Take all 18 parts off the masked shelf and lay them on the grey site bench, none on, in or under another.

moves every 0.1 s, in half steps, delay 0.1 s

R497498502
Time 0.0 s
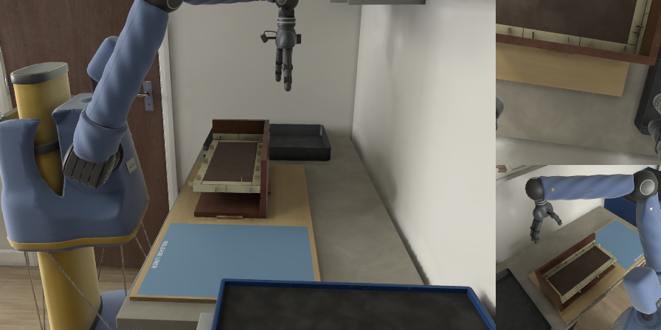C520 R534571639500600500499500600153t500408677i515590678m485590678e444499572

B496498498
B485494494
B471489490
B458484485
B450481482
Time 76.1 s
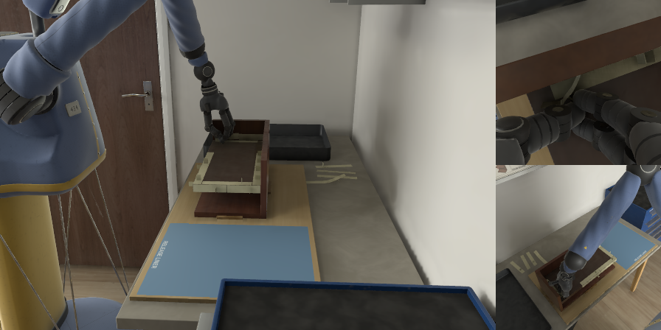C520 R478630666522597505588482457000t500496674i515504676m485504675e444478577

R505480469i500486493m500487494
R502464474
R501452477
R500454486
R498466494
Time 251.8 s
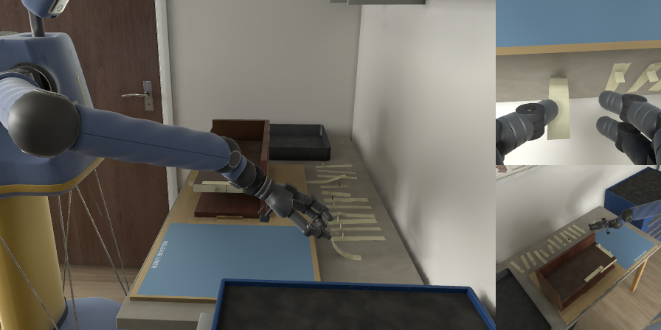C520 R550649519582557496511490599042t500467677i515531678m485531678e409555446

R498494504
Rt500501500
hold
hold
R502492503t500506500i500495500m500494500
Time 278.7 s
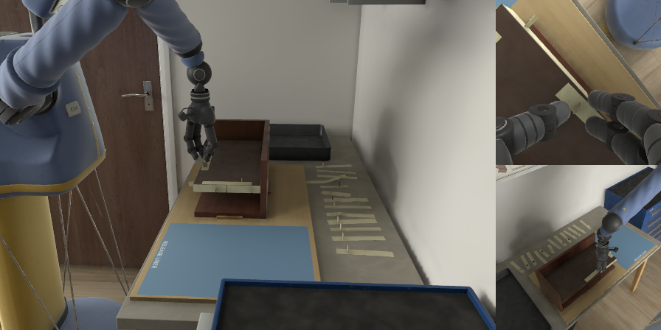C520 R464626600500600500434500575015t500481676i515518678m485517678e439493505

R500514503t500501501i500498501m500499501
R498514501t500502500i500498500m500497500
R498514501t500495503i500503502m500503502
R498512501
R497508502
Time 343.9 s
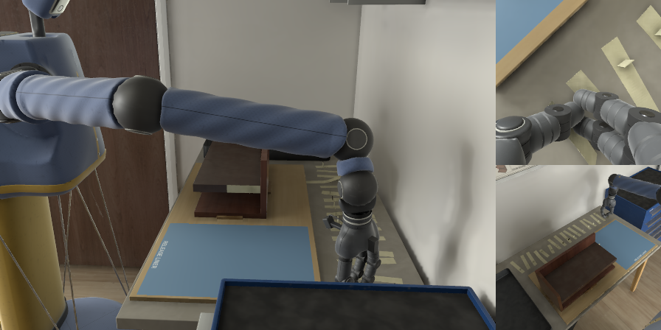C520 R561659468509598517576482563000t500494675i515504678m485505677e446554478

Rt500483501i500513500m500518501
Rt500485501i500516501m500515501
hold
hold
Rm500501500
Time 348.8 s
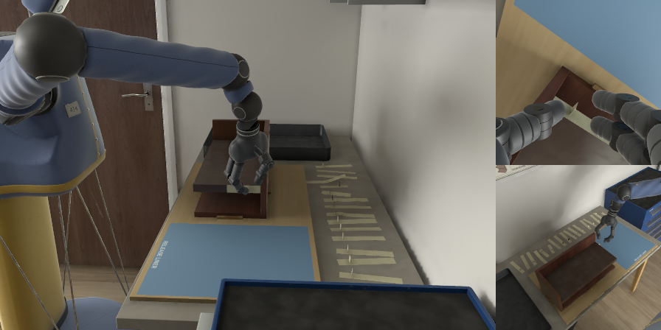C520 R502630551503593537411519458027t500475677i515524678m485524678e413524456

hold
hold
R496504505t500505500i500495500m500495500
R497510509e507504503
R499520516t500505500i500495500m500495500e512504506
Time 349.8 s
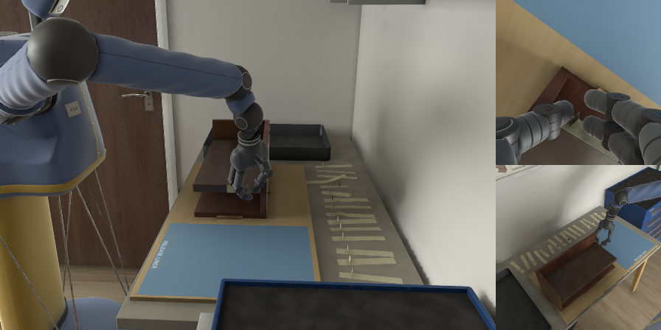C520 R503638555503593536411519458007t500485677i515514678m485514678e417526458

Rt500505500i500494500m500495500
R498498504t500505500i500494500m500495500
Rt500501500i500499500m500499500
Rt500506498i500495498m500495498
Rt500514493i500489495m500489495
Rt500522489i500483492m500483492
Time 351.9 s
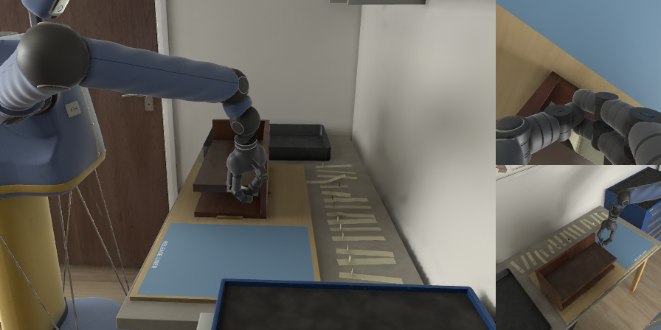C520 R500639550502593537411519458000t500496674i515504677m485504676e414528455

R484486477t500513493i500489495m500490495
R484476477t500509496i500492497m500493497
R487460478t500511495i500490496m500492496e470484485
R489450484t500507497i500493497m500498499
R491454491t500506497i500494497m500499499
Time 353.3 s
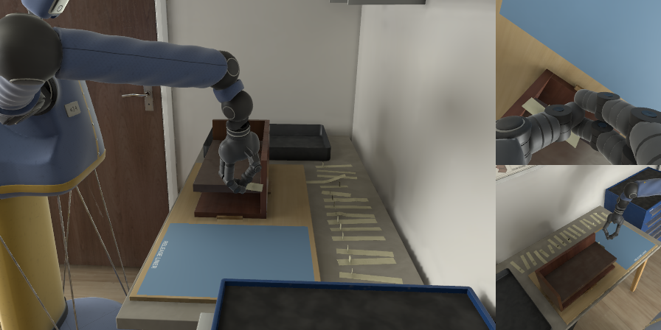C520 R496628542502593537411519458000t500494675i515506678m485503676e404524450

Rt500497500m500505502
hold
Rm500506502
R500496503t500497500i500501500m500507502
Rt500489502i500510501m500512502
R502496503t500478502i500514500m500522501
R505498504t500472501i500521500m500526500
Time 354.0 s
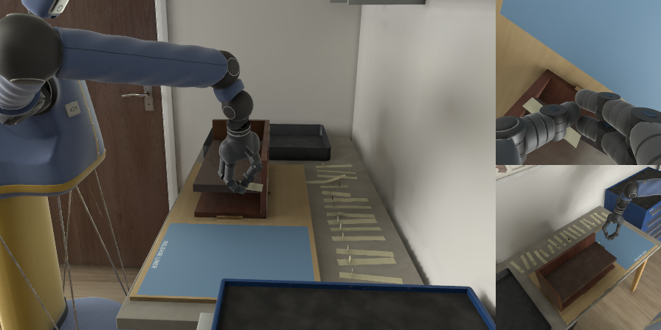C520 R496628543502593537411519458000t500489675i515507678m485510678e404524450

R505498504i500522500
R506496505t500489499i500517500
R506496505t500497500m500504500
R506498505
R506498505t500501500
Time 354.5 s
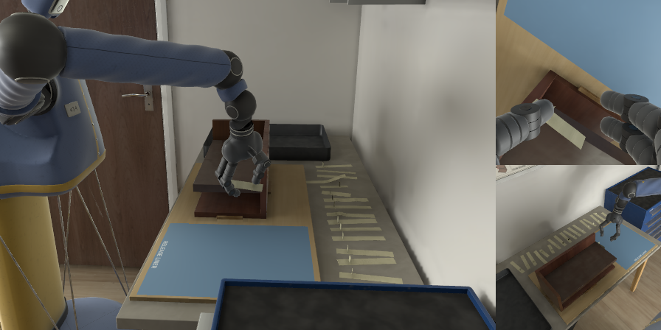C520 R498628543502593537411519458050t500462676i515534678m485536678e406524451

R508496504t500501500m500499500
R508496504
R505498504t500501500
R505498504
R506496505
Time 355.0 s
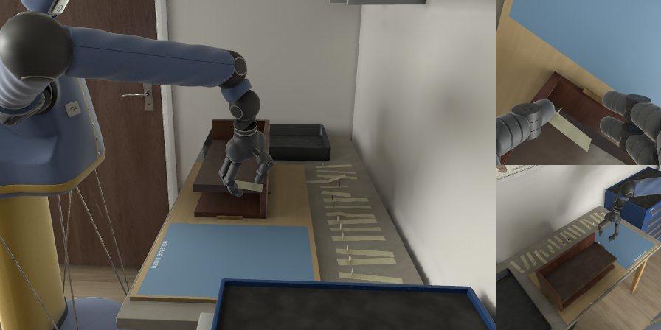C520 R501628544502593537411519458049t500463676i515535678m485535678e408523453

R506496505
hold
R501498502
hold
hold
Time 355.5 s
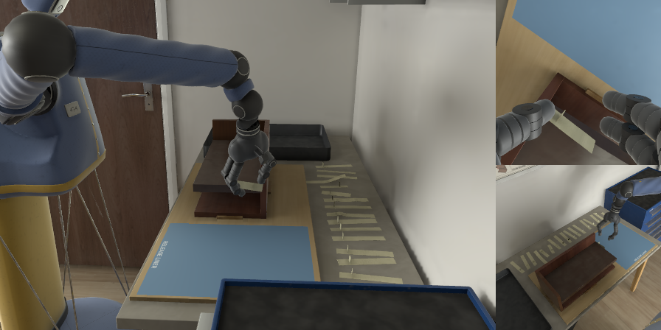C520 R502628544502593537411519458049t500464676i515535678m485535678e409523454

R499496506t500501500i500498500m500498500
R500496507500498500500t500510500i500490500m500489500
R501498509503498500500t500511500i500488500m500487500
R502500510505498504500t500511500i500488500m500487500
R505500511505498504500t500502499i500498499m500497499
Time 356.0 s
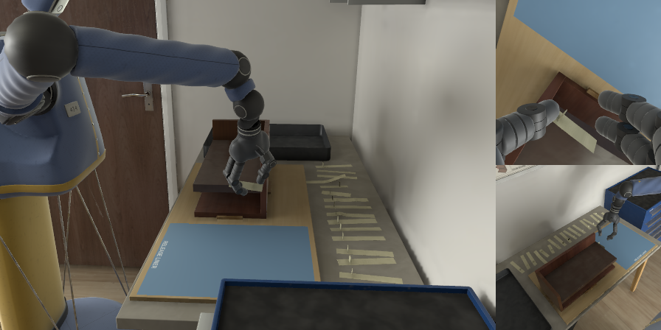C520 R503628545501592538411519457031t500472676i515526678m485525678e411524454

R505498511505498504500t500510497i500493498m500492497
R504500512505496504500t500502500i500499500m500499500
R504500512503496505500t500508498i500493498m500493498
R504500512503498505500t500513496i500488497m500488497
R504498512505498504500t500499500i500500501m500500501
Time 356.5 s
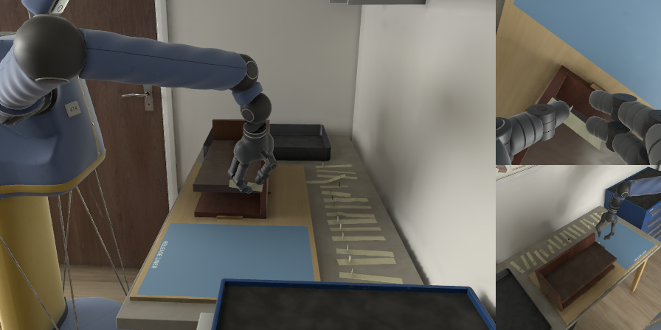C520 R504628548496591542412517456016t500480675i515519677m485518677e414525456

R504500512505498504500t500504499i500497499m500497499
R504500509504498502500t500493504i500506503m500507503
R503498508504498502500t500496503
R500498507
Re505494507
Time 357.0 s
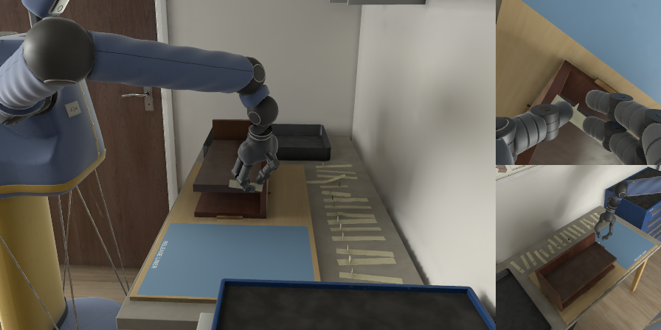C520 R506629550493589546412516455014t500481676i515518678m485517678e416526457

Rm500501500
hold
R498496501
hold
hold
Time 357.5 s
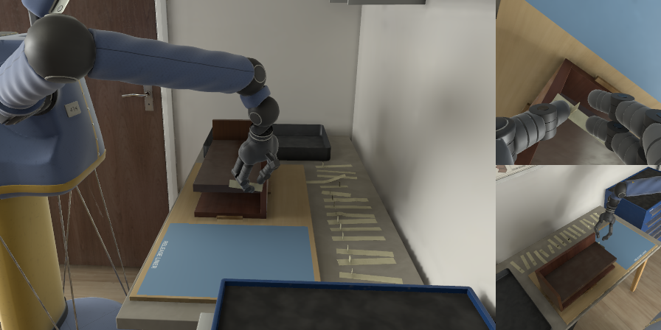C520 R506629550492589546412516455017t500480677i515519678m485519678e416524458

R498500504t500502499i500498499m500498499
R497506509t500507497i500494498m500495498
R498514514t500502499i500498499m500498499
R497518517t500507498i500495499m500495499
R495520518t500510496i500492497m500492497
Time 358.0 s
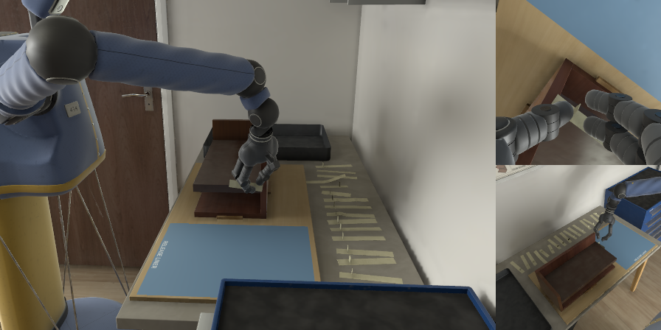C520 R506631551492589546412516455010t500484675i515516677m485516677e417525458

R497518517t500512496i500490497m500491497
R498516514500500500500t500496502i500502501m500502501
R498512511i500506503m500506503
R497508507t500490504
R498502504
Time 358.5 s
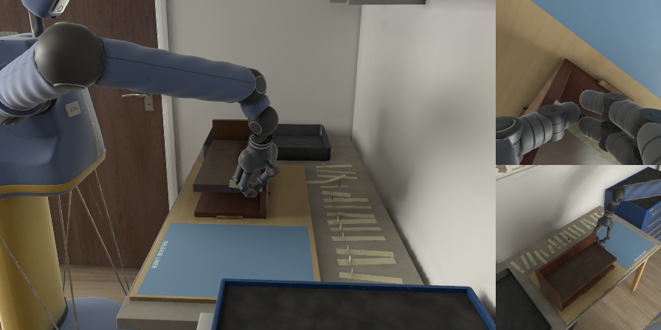C520 R505636555492589546412516455003t500487675i515513677m485513676e420528459

Rt500498501
R497498502
hold
Rt500499501
Rt500503500i500496500m500497500
R499496506t500504500i500495500m500496500
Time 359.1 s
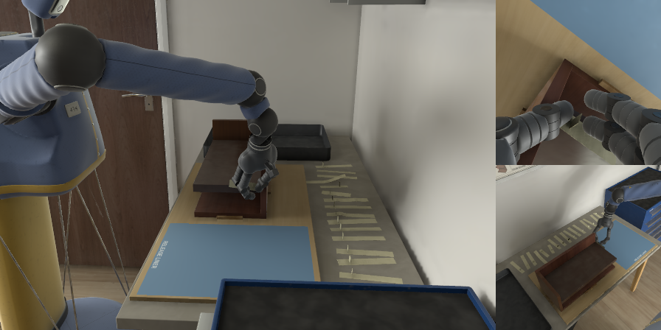C520 R505637555492588546412516455010t500483676i515515678m485516678e420529459

Rt500505500
Rt500504500i500495500m500496500
Rt500504500i500495500m500496500
Rt500504500m500496500
Rt500501500i500499500m500499500
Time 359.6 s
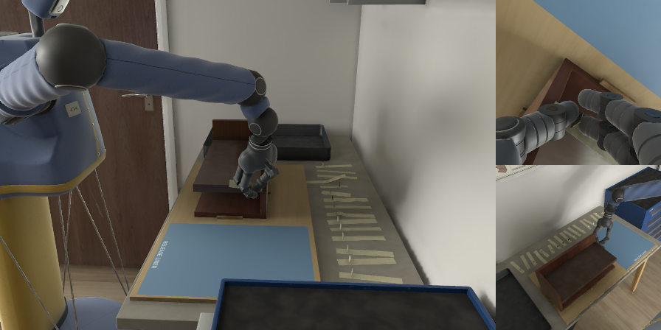C520 R505637556492589546412516455000t500490676i515508678m485510678e420528459

Rt500503499i500497499m500497499
Rt500508496i500493497m500493497
Rt500514493i500489495m500489495
Ri500489495m500489495
Rt500507497i500494498m500494498
Rt500503499i500497499m500497499
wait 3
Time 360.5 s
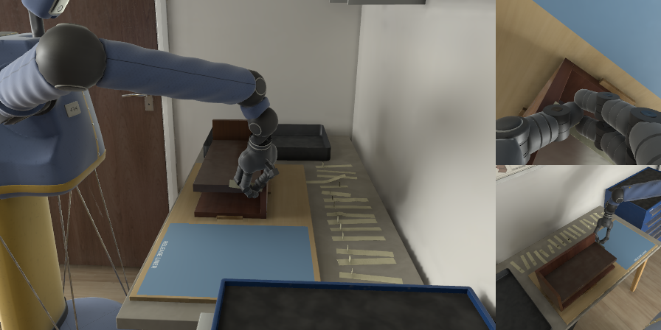C520 R505637556492589546412516455000t500494675i515505677m485508677e420528459

hold
hold
R498498504
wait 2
Rt500506498i500495498m500495498
Rt500504498i500496498m500496498
hold
R498498504
Rm500496499
Rt500505498i500495498
Rt500506498i500494498m500494498
Rt500508497i500493497m500493497
Rt500509496i500492497m500492497
Rt500511495i500490496m500490496
Rt500512494i500490495
R497496502i500489495m500489495
R494496502
R492496499
R489496495m500490496
R489496491
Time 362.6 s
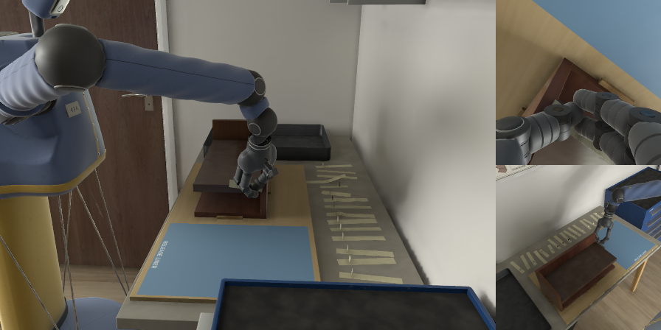C520 R504637555492589546412516455000t500495675i515504677m485506677e420529459

R490496485t500508496i500493497m500494497
R489496481t500509496i500492497m500494497
R493496483t500511495i500491496m500493497
Rt500509495i500492496m500494497
Rt500504498i500495498m500497499
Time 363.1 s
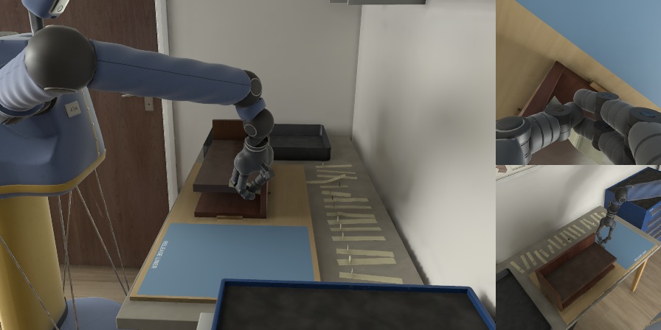C520 R502637551492588546412516455000t500495675i515505678m485505677e416529456

Ri500496498m500498499
hold
hold
R491496487
R486492476
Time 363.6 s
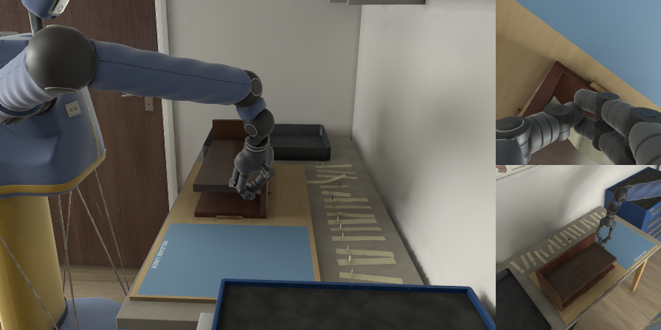C520 R502637551492589546412516455000t500494675i515505678m485506677e417529457

R483486473
R484478474
R487462478t500503499i500497499
R490448482t500504498i500496498e481476497
R492452489t500505498i500495498m500497499e488478501
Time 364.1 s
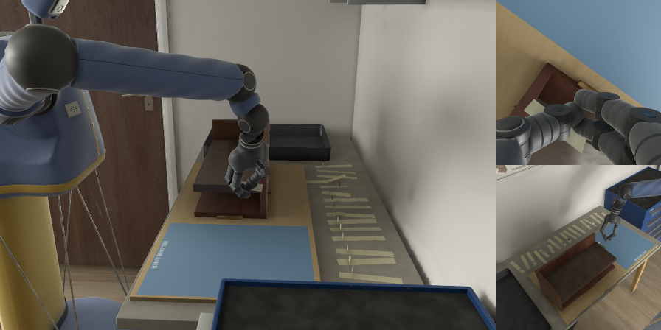C520 R499631544492588546412516455000t500494675i515505678m485505677e410528452

R495464496
R497482500t500507497i500494497m500495498
hold
Rt500503498i500497498m500498499
Rt500499500i500499500m500501500
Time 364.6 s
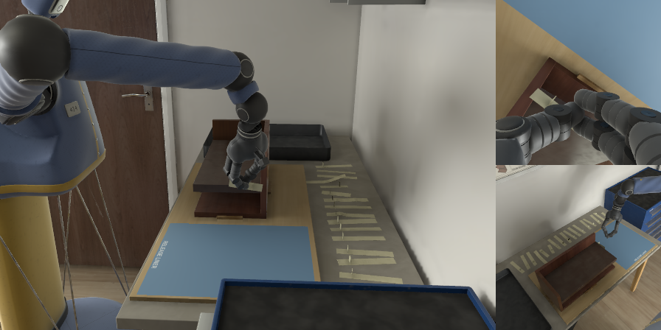C520 R498625543492588546412516455000t500494675i515505678m485505677e408524452

Rt500498500i500501500m500502500
Rt500499500i500499500
Rt500501500i500499500
R500496503t500501500
R502498503503498500500t500497501i500502500m500503501
R503502505508498497500t500492501i500507500m500507501
R505508507515496497500t500489501i500510500m500509501
R509512509521494495500
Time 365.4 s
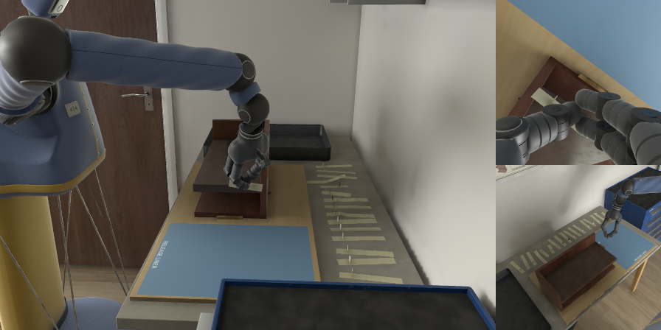C520 R499626543492587549413518454000t500489676i515509678m485510678e407527451

R512516511527492493500t500496500i500505500
R514518512530492491500m500501500
R514520512532492490500
R514518512532492490500
R512516511530494491500
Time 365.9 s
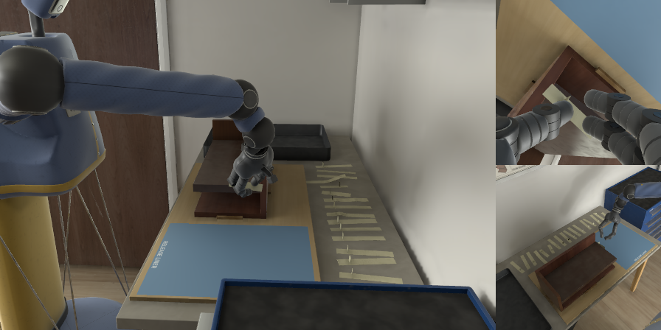C520 R503630546493574567418534454010t500483676i515515678m485516678e405538446

R510512510526496492500
R506508508518498495500
R502504506512500496500
R501500504
hold
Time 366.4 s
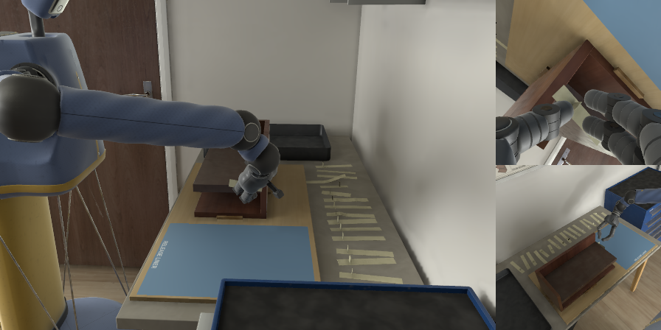C520 R505633548494560580422547459010t500483676i515516678m485516678e404548443

hold
R498498504
R497500507
R498504511
R498508518e512504506
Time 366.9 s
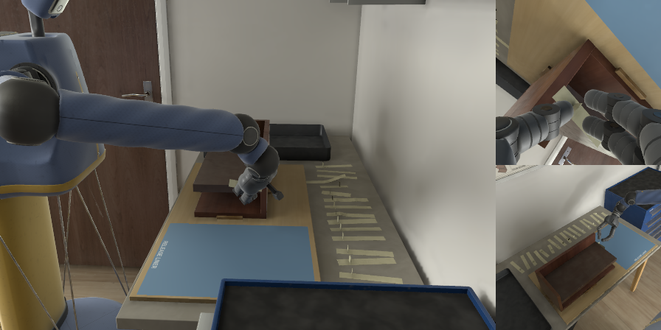C520 R505634549494559580422547459010t500483676i515516678m485516678e404549443

R498512526e515506507
R497514527e512504506
R498512521e511510505
R496504512e506510501
R497500507e504504502
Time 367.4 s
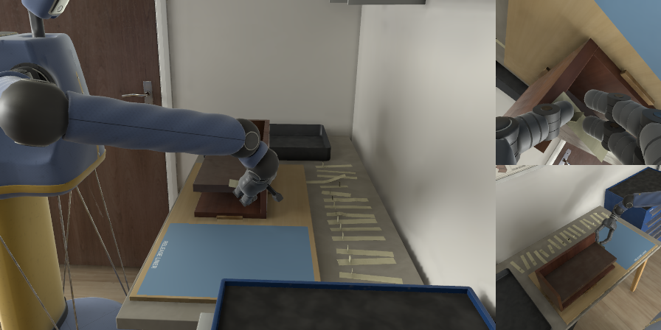C520 R505637554494559580422547459009t500484676i515516678m485516678e406550445

R497500507t500499501
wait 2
Rt500497501
hold
Rt500496502
Rt500501501i500496500m500496500
Rt500503501m500495500
R496498505t500504500i500496500m500495500
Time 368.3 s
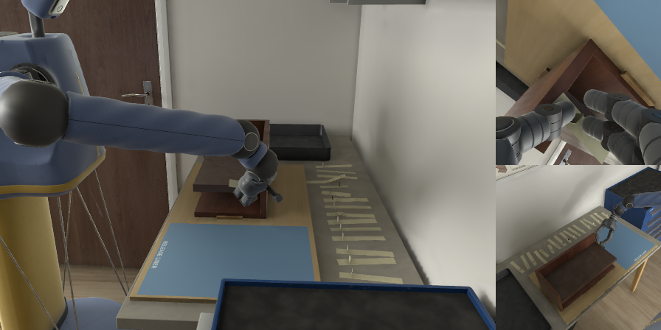C520 R505638555494559580422547460004t500487676i515513678m485513678e407550445

Rt500504500i500495500m500495500
Rt500504500m500495500
Ri500495500
R500496503t500502499i500498499m500497499
Rt500507496i500494497m500493496
R499498506t500513493i500491495m500489494
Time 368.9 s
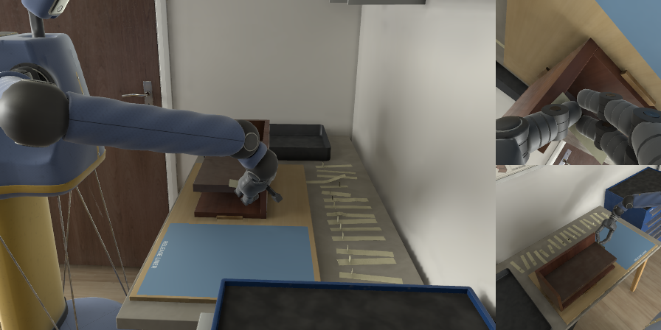C520 R505638555494559580422547459000t500492676i515508678m485508678e407550445

Rt500507497i500495498m500493497
Rt500505498
R500496503
hold
Rt500506497i500495498m500493497
Rt500508496i500493497m500491496
Rt500510495i500492496m500490495
Rt500512494i500491496m500488495
R498496504t500513493i500489495m500487494
Rt500515492i500488494m500485493
Rt500513493i500490495m500487494
Rt500507497i500494498m500492497
Rt500504499i500497499m500494498
Rt500505498i500496499
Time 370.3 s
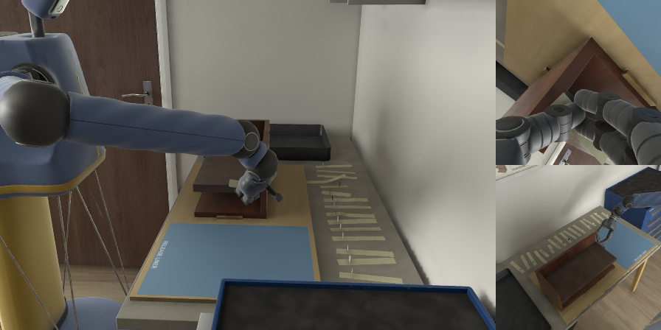C520 R505638555494559580422547459000t500496674i515505676m485506677e407550445

Rt500507496i500494497m500492496
Rt500510495i500492496m500490495
Rt500512493i500490495m500487494
Rt500510495i500492496m500489495
R499498506t500512494i500490496m500488495
Rt500507497i500494498m500492497
Rt500508496i500493497m500491496
Rt500510495i500492496m500489495
Rt500512493i500490495m500488494
Rt500514493i500489495m500486494
Rt500514492i500488494m500486493
Rt500514492m500485493
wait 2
R498496504
R497496502
R496496501
R494496499
R492496496t500513493i500490495m500487494
R491496494t500515492i500488494m500486493
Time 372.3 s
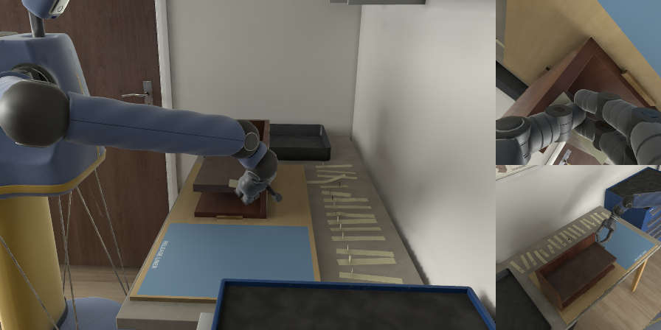C520 R505638555494559580422547459000t500496674i515505676m485506677e407550445

R491496491t500512494i500490496m500488495
R492496489t500514493i500489495m500487494
R494496487t500515492i500488494m500486493
R492496486m500486493
R491494484
